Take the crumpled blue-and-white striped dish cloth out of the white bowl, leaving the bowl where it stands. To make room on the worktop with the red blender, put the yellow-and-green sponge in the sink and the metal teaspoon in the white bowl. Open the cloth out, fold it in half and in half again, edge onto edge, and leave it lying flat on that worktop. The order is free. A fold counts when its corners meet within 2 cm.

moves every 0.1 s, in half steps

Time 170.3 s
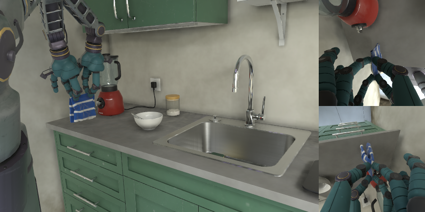C513 R384561588500590544429469563000t500482733i537624732m500510736r463624733e420441452 L400560606475595520564531429000t500516732i537376733m500488735r463375732e389425496

hold
hold
hold
hold
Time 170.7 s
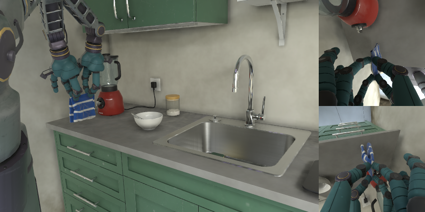C513 R384561588500590544429469563000t500482733i537624732m500510736r463624733e420441452 L400560606475595520564531429000t500516732i537376733m500488735r463375732e389425496

hold
hold
hold
hold
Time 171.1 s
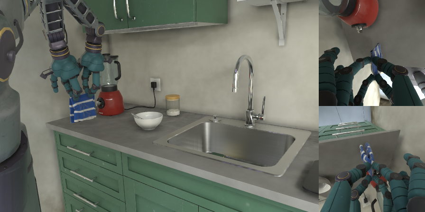C513 R384561588500590544429469563000t500482733i537624732m500510736r463624733e420441452 L400560606475595520564531429000t500516732i537376733m500488735r463375732e389425496

hold
hold
hold
hold
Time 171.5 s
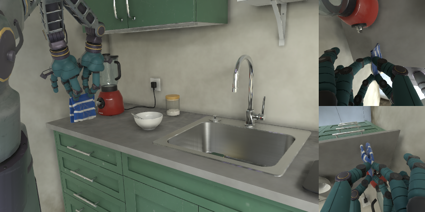C513 R384561588500590544429469563000t500482733i537624732m500510736r463624733e420441452 L400560606475595520564531429000t500516732i537376733m500488735r463375732e389425496

hold
hold
R503518495502500501500 L503518495502500501500
R508536491504500505500 L505538491503500502500e509516508
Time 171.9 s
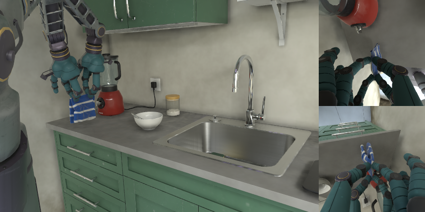C513 R384563587499589545429468563000t500482733i537624732m500510736r463624733e420441452 L401563606475595520563532430000t500516732i537376733m500488735r463375732e390425496

R516552484506500506500t500514494m500478490 L516552484506500506500e519520507
R528554477506500506500 L526554476506500506500e526520504
R535554468504500505500t500517493i500501500m500474488 L537552469506500506500e531518499
R541554462504500505500t500519492m500471486 L540554463504500505500e533520499
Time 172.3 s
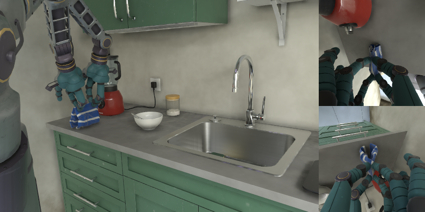C513 R390575583496587548431463561000t500482733i537624732m500510736r463624733e424440451 L406575601471593523562537431000t500516732i537376733m500488735r463375732e394429497

R541554462504500505500t500514494i500498501m500478490r500498500 L544554461505500503500e537520496
R543554463502500504500t500513495i500498501m500480491r500499500 L542554460505500503500e532524500
R541554462501500505500i500499500 L543554463505500503500e530526501
R543554463 L543554463504500505500e527530505
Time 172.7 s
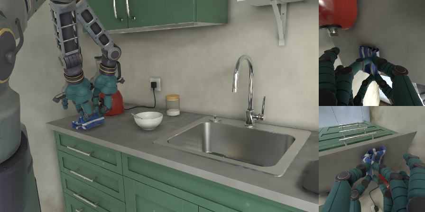C513 R399587575492586551432458560000t500482733i537623733m500510736r463623733e428438451 L416587594468591526561541433000t500515732i537376733m500488735r463375732e402434496

R547552460501500503500r500501500 L547550460e528528503
R549544457501500503500i500501500 L549544457503502502500e528524500
R556528449 L555528451e529514490
R560512445 L560514445e535508481
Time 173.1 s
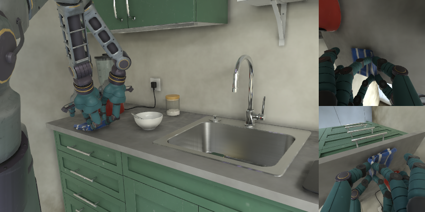C513 R411595566491585552433456560000t500482733i537624732m500510736r463624733e432437450 L427595584466589529560544433000t500515732i537376733m500488735r463375732e409439495

R566504444t500514494m500478489 L565502445e535502476
R566504444 L566500444e534502478
R566506444t500517493m500474488 L563504444
R562504446t500519492m500471486 L559504447
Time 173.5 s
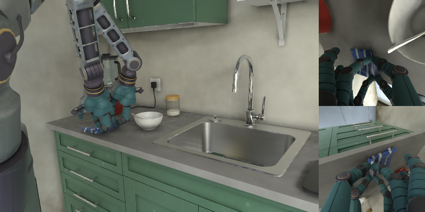C513 R425595554490585552433456559000t500482733i537624732m500510736r463624733e438431446 L441595573466590529560544433000t500515732i537376733m500488735r463375732e417439490

R550504455t500521490m500468483 L549502457
R534502469t500523489m500465481 L535500468
R516502484t500525488m500462479 L516502484
Rt500523489m500464481
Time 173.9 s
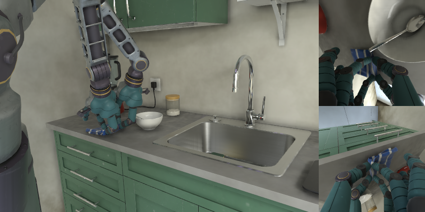C513 R432595549490585552433456560000t500482733i537624732m500510736r463624733e444428443 L447595568466589529560544433000t500515732i537376733m500488735r463375732e422439486

Rt500518492i500497501m500472486r500497501
Rt500513495i500495502m500480491r500496501 L498500499498500499500
Ri500498501r500498501
R499502497502500501500i500501500r500501500
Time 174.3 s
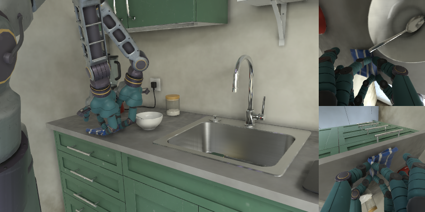C513 R432595549491585551433457560000t500482733i537621734m500510736r463621734e444428443 L447595568466590528560543433000t500515732i537376733m500488735r463375732e421439486

Ri500502499r500502499 L499500497
Ri500502499r500502499
hold
hold
Le491504511
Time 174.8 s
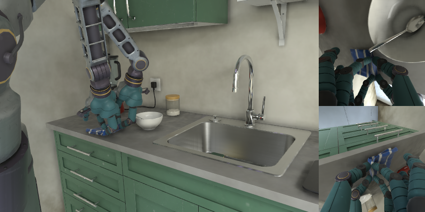C513 R432596549490585552433456560000t500482733i537623733m500510736r463623733e444428443 L447595568466590528560543433000t500515732i537376733m500488735r463375732e421439486

Le483506520
Le479508525
R497494501 L495494501e478504522
R490478506502500501500 L489478507502500501500e479492511
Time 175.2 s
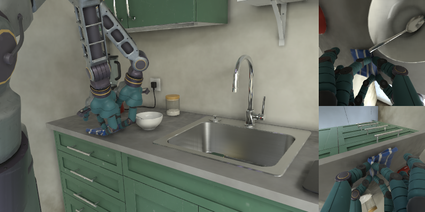C513 R432595549490585552433456560000t500482733i537623733m500510736r463623733e444428443 L447595568466590528560544433000t500515732i537376733m500488735r463375732e417439490

R480458514 L481460512
R474444517502500501500 L477444515
R469438521501500503500m500479490 L473438519501498503500
R470438524502500504500 L468438523501498505500
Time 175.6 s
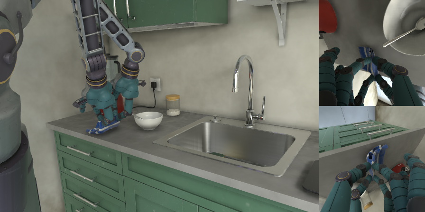C513 R426584553490584553434454559000t500482733i537623733m500510736r463623733e445423439 L442584572465589529559545433000t500515732i537376733m500488735r463375732e411433490

R469440526506500506500t500514494m500478490 L469440526505498508500
R462442529508498510500 L463444527507500511500
R457446530511498513500 L459446529510500515500
R455450536515500518500t500516493m500475488 L455452534515498518500
